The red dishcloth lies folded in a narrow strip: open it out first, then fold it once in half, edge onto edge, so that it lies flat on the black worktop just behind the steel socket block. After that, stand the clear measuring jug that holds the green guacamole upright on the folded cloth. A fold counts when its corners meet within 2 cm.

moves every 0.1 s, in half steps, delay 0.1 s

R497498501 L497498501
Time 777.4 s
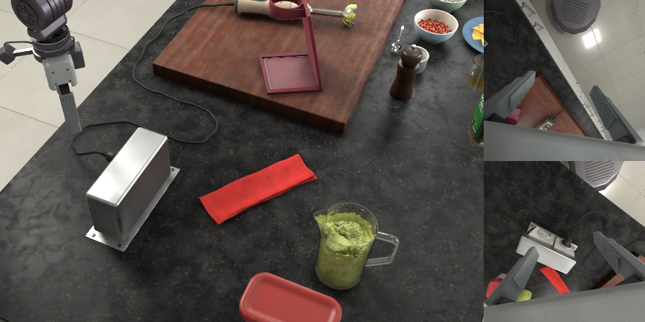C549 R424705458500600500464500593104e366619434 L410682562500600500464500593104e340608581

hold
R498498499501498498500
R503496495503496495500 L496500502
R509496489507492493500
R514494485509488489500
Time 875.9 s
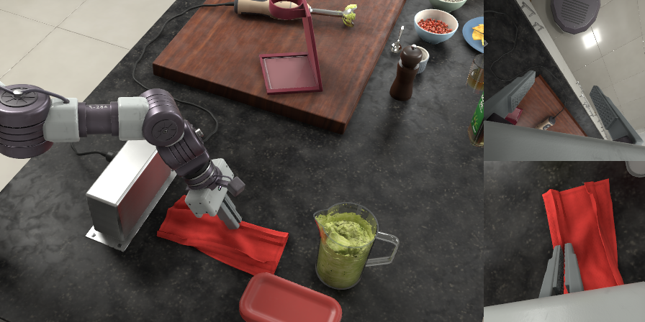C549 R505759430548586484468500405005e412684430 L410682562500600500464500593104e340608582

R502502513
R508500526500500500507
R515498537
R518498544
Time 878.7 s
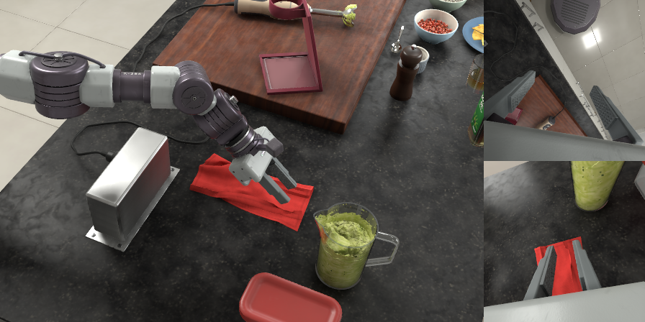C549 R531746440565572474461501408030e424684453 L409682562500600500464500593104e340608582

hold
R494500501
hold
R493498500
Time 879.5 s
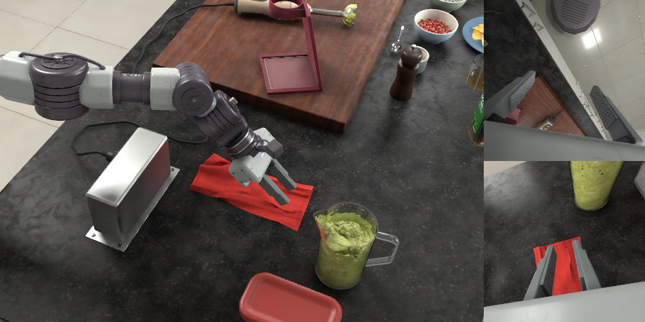C549 R531746440565572474461501408030e424684453 L410682562500600500464500593104e340608582

R520530498492494483497
R518546497490494482500
R510544499493496489500
R503532499497498493500
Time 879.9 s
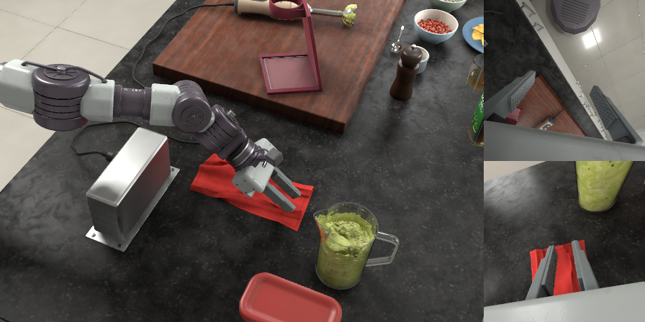C549 R535753439572564473464500407027e423689451 L410682562500600500464500593104e340608582

R499516502499500497493
R496506500
R494502501500500500489
R497502501
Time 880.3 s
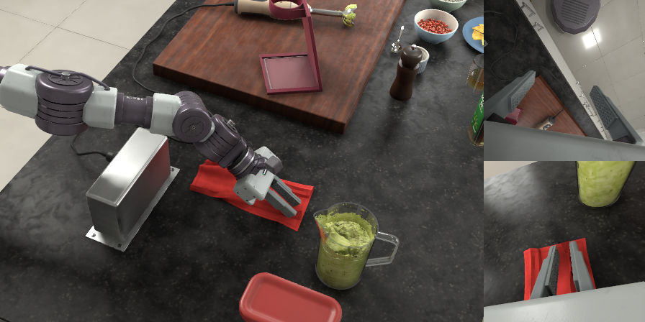C549 R536757439572563472464500407019e423693452 L410682562500600500464500593104e340608582

R497500501500500500484
R497500501
R497500501
hold
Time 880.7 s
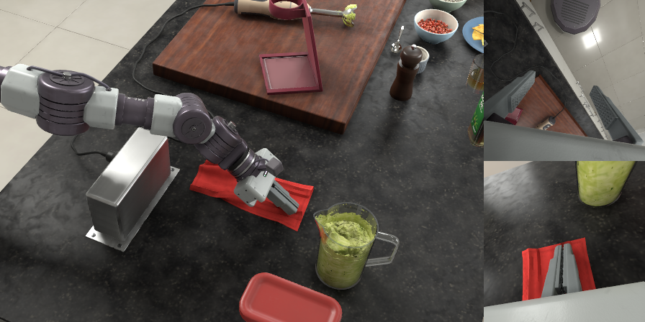C549 R536758439572563472464500407002e424694453 L410682562500600500464500593104e340608582

R497498501
hold
R496496502
R494486501
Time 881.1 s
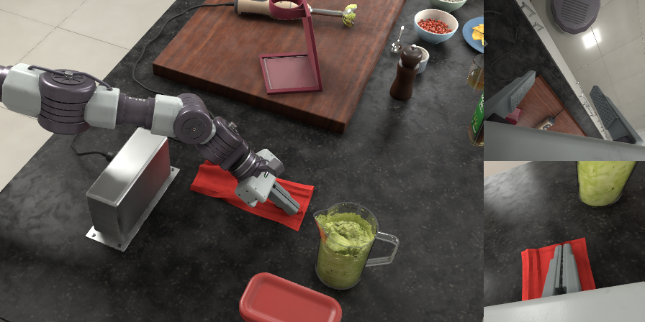C549 R536758439572563472464500407001e424695454 L409682562500600500464500593104e340608582

R494478501
hold
R494490501
hold
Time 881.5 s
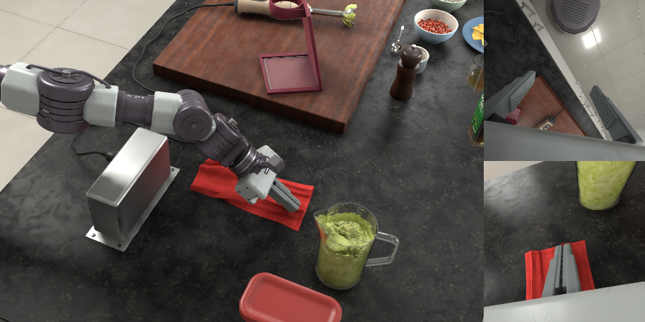C549 R536756439572563472464500407001e424693453 L410682562500600500464500593104e340608582

hold
hold
hold
hold
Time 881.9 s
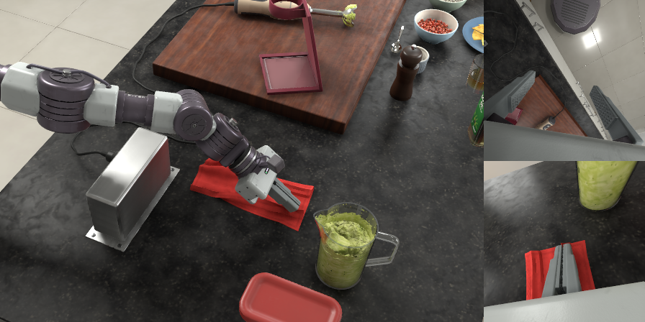C549 R536756439572563472464500407001e424693453 L410682562500600500464500593104e340608582

R492494502
hold
hold
hold
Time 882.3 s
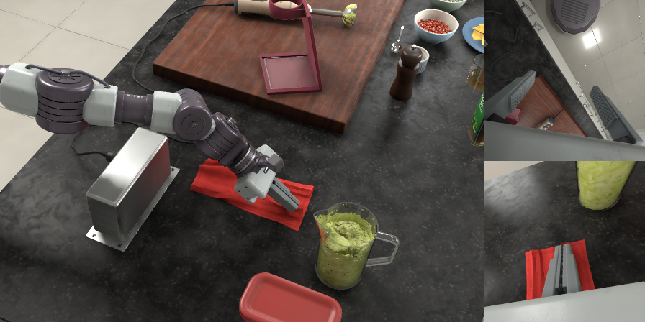C549 R536755439572563472464500407001e423692452 L410682562500600500464500593104e340608582

hold
hold
hold
R495468509503500499500
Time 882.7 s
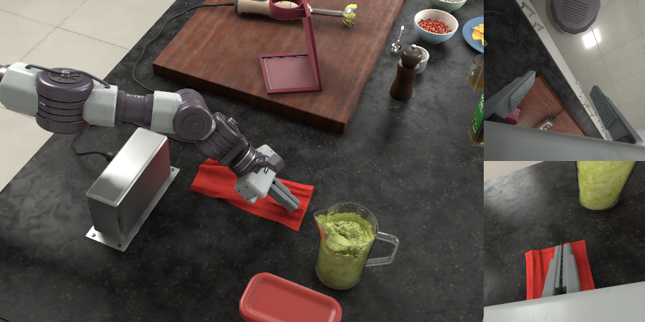C549 R536755439572563472464500407001e424692452 L410682562500600500464500593104e340608582

R495440516504500500500
R494420517507500500500
R490424513509500501500
R488440500514500504500
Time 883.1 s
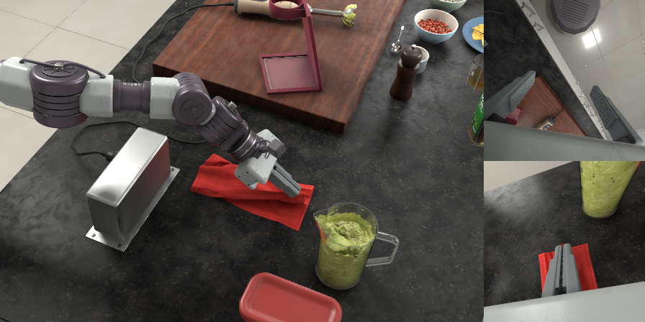C549 R536746441572564474464502407001e423687451 L410682562500600500464500593104e340608582

R487466490518498504500
R490506475521500504500
R489538465522500502500
R490560466522500499500
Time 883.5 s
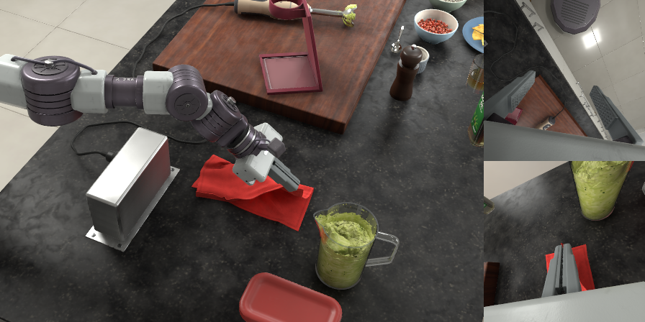C549 R534741438571569483464514408001e422683448 L409682562500600500464500593104e340608582

R491558473518498494500
R492536483510500495500
hold
R495496504
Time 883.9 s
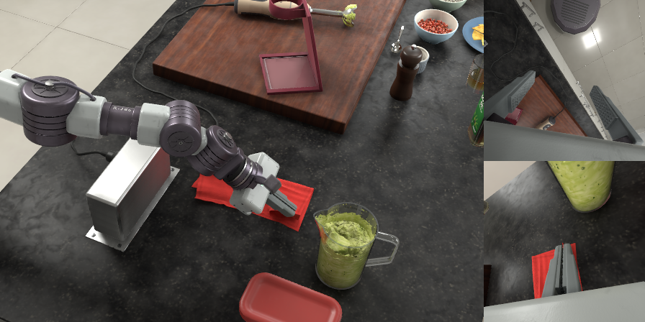C549 R534751433572568491465525410001e420690443 L410682561500600500464500593104e340608582

hold
hold
hold
hold
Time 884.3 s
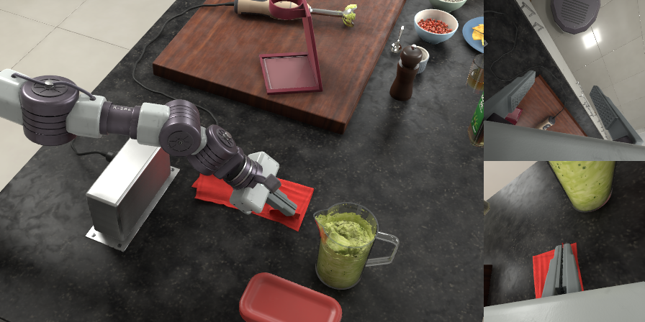C549 R534751433572568491465525410001e420690444 L410682562500600500464500593104e340608582

R494498501
R494498501
hold
hold
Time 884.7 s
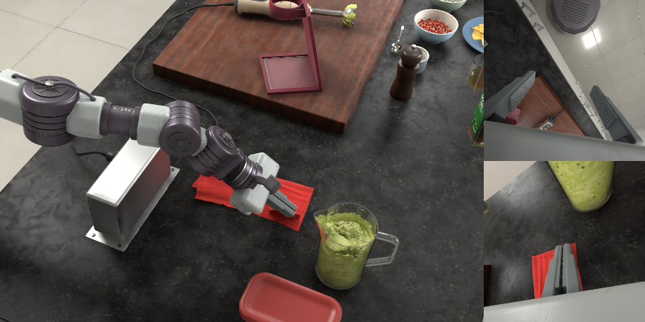C549 R534751433572568491465525410001e420690444 L410682562500600500464500593104e340608582

hold
hold
hold
hold
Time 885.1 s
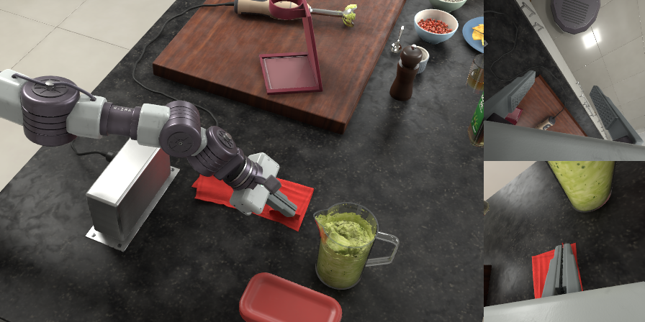C549 R534751433572568491465525410001e420690444 L410682562500600500464500593104e340608582

hold
hold
hold
hold
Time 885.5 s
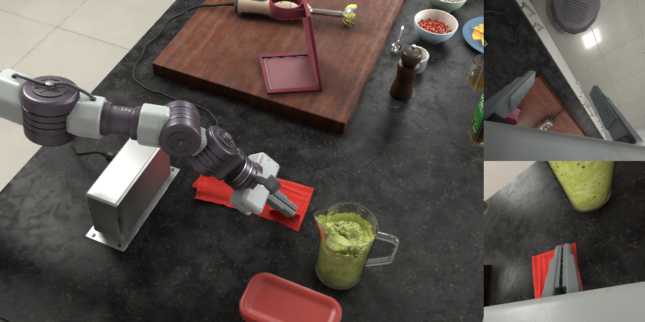C549 R534751433572568491465525410001e420690444 L410682562500600500464500593104e340608582

hold
hold
hold
hold
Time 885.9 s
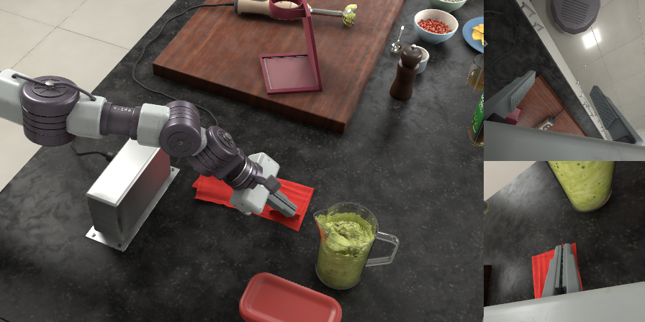C549 R534751433572568491465525410001e420690444 L410682562500600500464500593104e340608582

hold
hold
hold
hold
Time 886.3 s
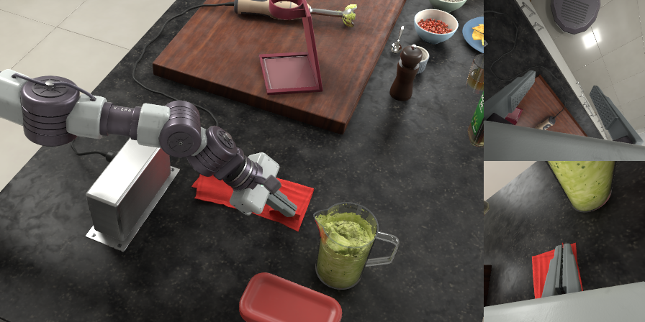C549 R534751433572568491465525410001e420690444 L410682562500600500464500593104e340608582

hold
hold
hold
hold
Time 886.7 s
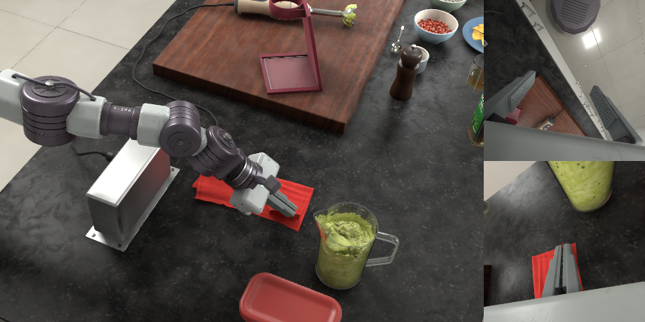C549 R534751433572568491465525410001e420690444 L410682562500600500464500593104e340608582

hold
hold
hold
hold
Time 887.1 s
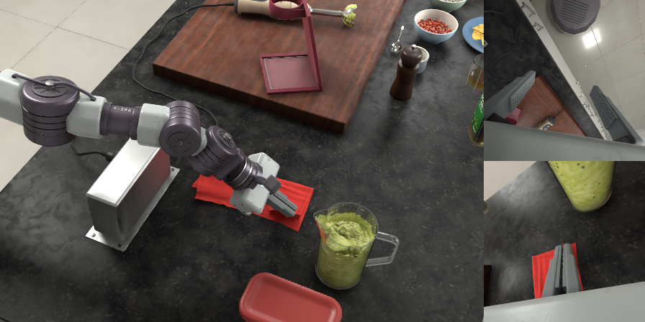C549 R534751433572568491465525410001e420690444 L410682562500600500464500593104e340608582

hold
hold
hold
hold
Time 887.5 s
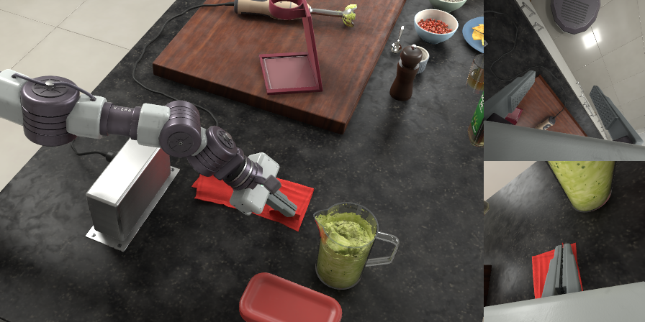C549 R534751433572568491465525410001e420690444 L410682562500600500464500593104e340608582

hold
hold
hold
hold
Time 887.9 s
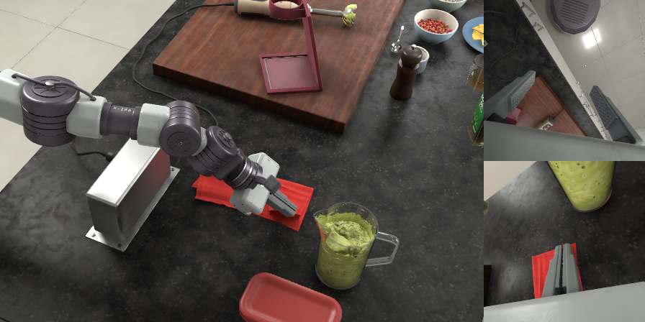C549 R534751433572568491465525410001e420690444 L410682562500600500464500593104e340608582

hold
hold
hold
hold
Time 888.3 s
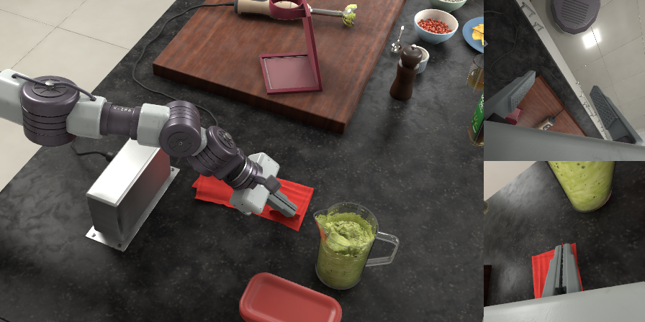C549 R534751433572568491465525410001e420690444 L410682562500600500464500593104e340608582

hold
hold
hold
hold
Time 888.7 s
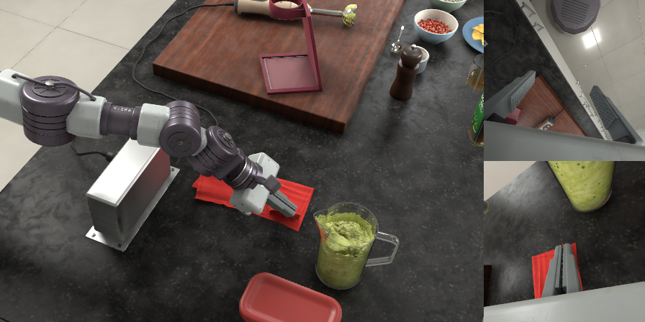C549 R534751433572568491465525410001e420690444 L410682562500600500464500593104e340608582

hold
hold
hold
hold
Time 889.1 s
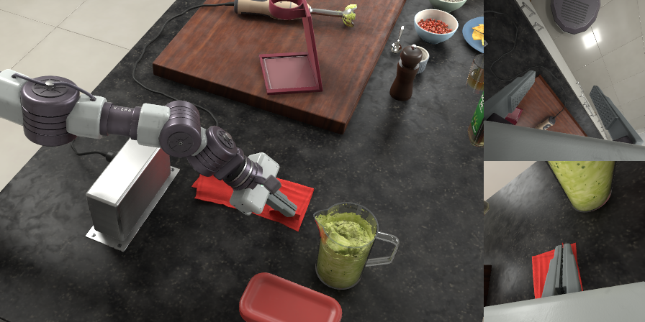C549 R534751433572568491465525410001e420690444 L410682562500600500464500593104e340608582

hold
hold
hold
hold
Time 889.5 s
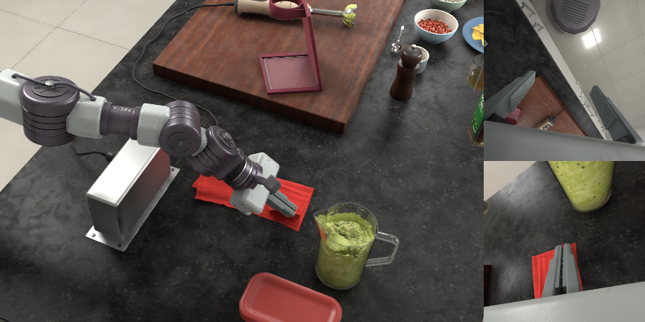C549 R534751433572568491465525410001e420690444 L410682562500600500464500593104e340608582

hold
hold
hold
hold
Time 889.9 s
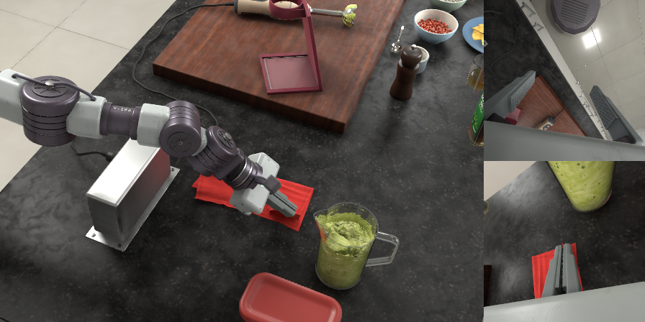C549 R534751433572568491465525410001e420690444 L410682562500600500464500593104e340608582

hold
hold
hold
hold
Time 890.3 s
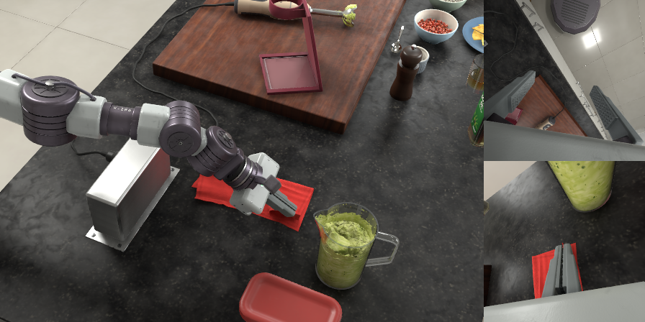C549 R534751433572568491465525410001e420690444 L410682562500600500464500593104e340608582

hold
hold
hold
hold
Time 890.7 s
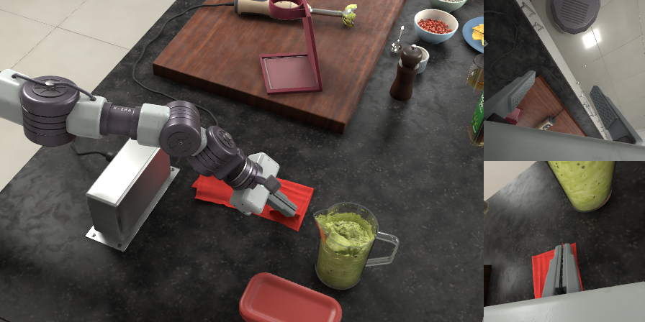C549 R534751433572568491465525410001e420690444 L410682562500600500464500593104e340608582

hold
hold
hold
hold
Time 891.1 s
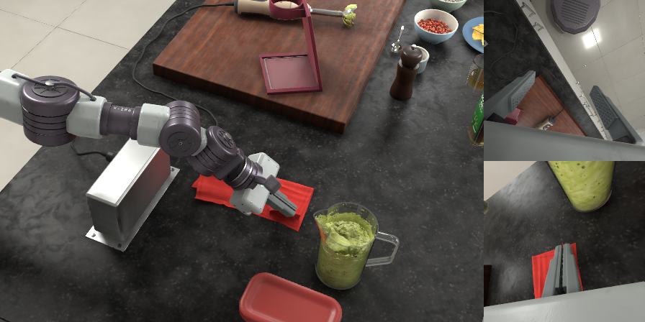C549 R534751433572568491465525410001e420690444 L410682562500600500464500593104e340608582

hold
hold
hold
hold
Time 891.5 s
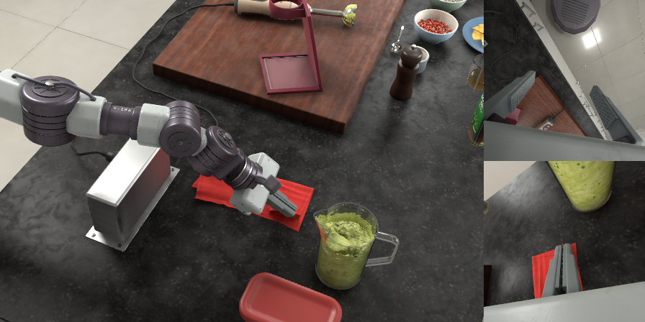C549 R534751433572568491465525410001e420690444 L410682562500600500464500593104e340608582

hold
hold
hold
hold
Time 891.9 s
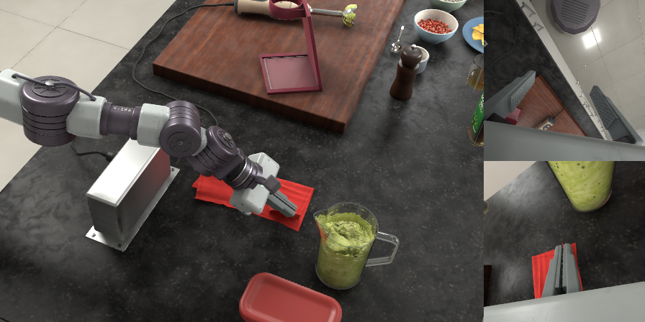C549 R534751433572568491465525410001e420690444 L410682562500600500464500593104e340608582

hold
hold
hold
hold
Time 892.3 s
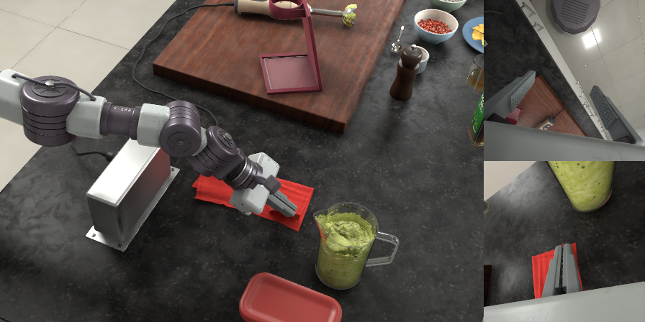C549 R534751433572568491465525410001e420690444 L410682562500600500464500593104e340608582

hold
hold
hold
hold
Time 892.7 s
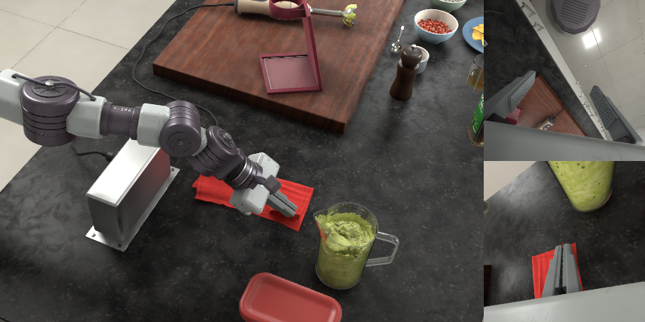C549 R534751433572568491465525410001e420690444 L410682562500600500464500593104e340608582

hold
hold
hold
hold
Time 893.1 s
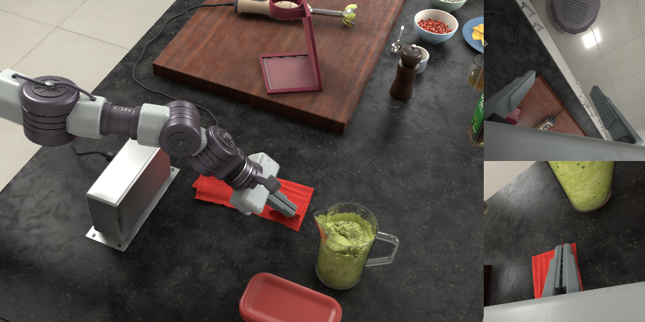C549 R534751433572568491465525410001e420690444 L410682562500600500464500593104e340608582

hold
hold
hold
hold
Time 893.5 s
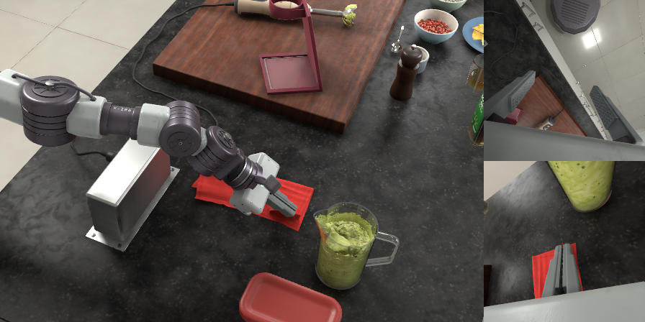C549 R534751433572568491465525410001e420690444 L410682562500600500464500593104e340608582

hold
hold
hold
hold
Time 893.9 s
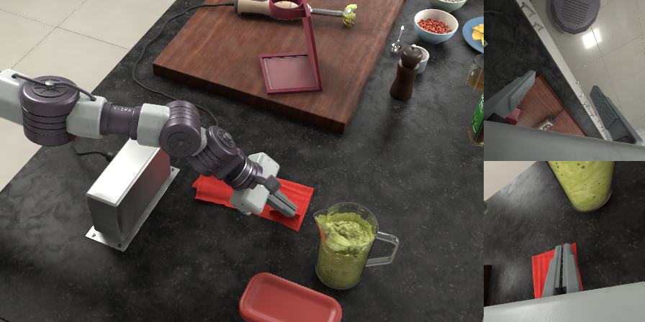C549 R534751433572568491465525410001e420690444 L410682562500600500464500593104e340608582

hold
hold
hold
hold
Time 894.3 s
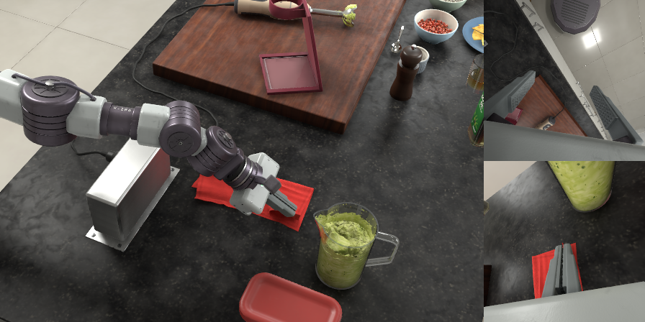C549 R534751433572568491465525410001e420690444 L410682562500600500464500593104e340608582

hold
hold
hold
hold
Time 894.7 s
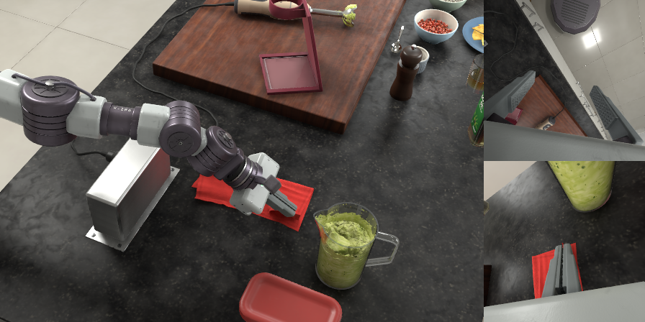C549 R534751433572568491465525410001e420690444 L410682562500600500464500593104e340608582

hold
hold
hold
hold
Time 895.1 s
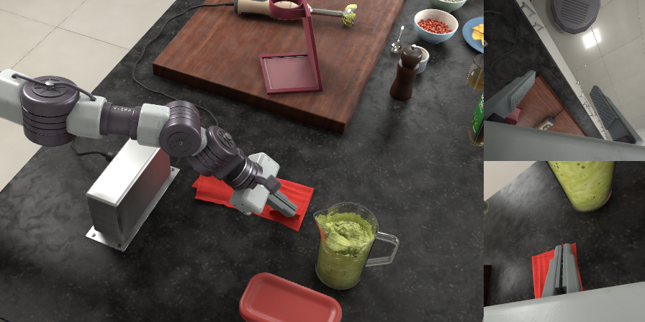C549 R534751433572568491465525410001e420690444 L410682562500600500464500593104e340608582

hold
hold
hold
hold
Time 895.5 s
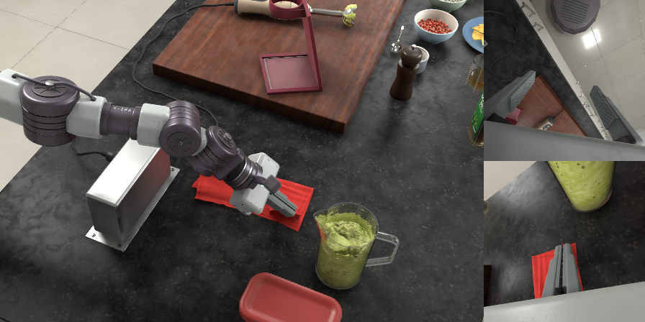C549 R534751433572568491465525410001e420690444 L410682562500600500464500593104e340608582

hold
hold
hold
hold
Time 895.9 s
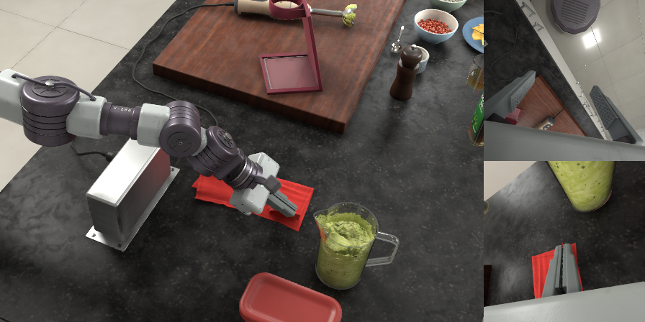C549 R534751433572568491465525410001e420690444 L410682562500600500464500593104e340608582

hold
hold
hold
hold
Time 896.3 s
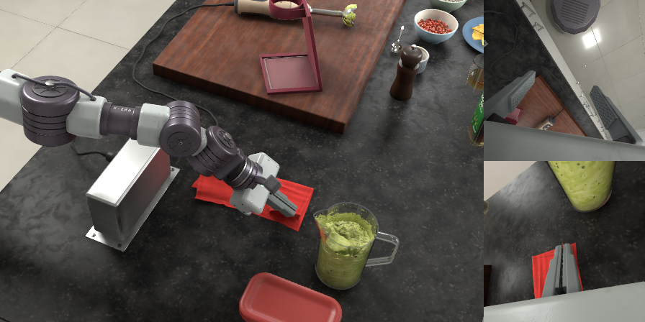C549 R534751433572568491465525410001e420690444 L410682562500600500464500593104e340608582

hold
hold
hold
hold
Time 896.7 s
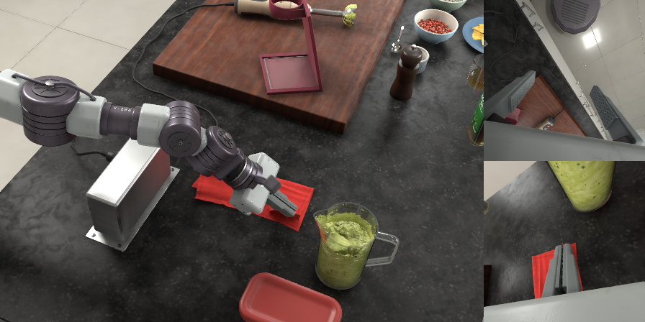C549 R534751433572568491465525410001e420690444 L410682562500600500464500593104e340608582

R495506497499500497500
R497518493500500496500
R497526489499500494500
R498524492498500496527
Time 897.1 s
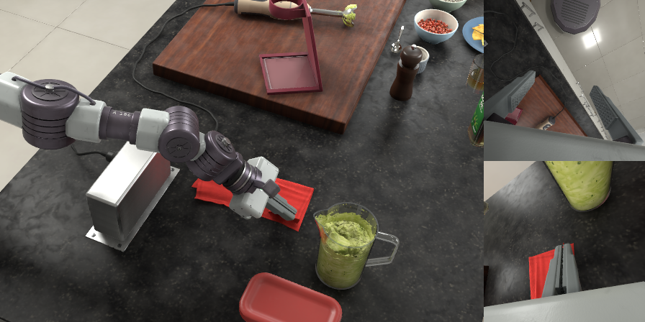C549 R534753432573567491465525410001e420692443 L409682562500600500464500593104e340608582

R497512498489500498500
R496502510483502501500
R496494514477504502500
R496494514477504502500
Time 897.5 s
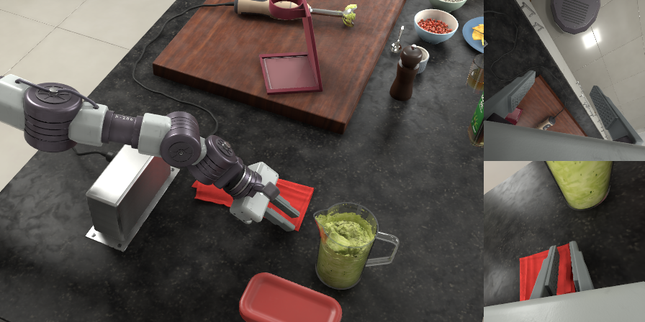C549 R535757432574566485465518408024e420694444 L410682562500600500464500593104e340608582

R495496511476504504500e518492544
R495496509479504504500e521494546
R493496493486504503500e512500531
R482502475494502506500e501510506
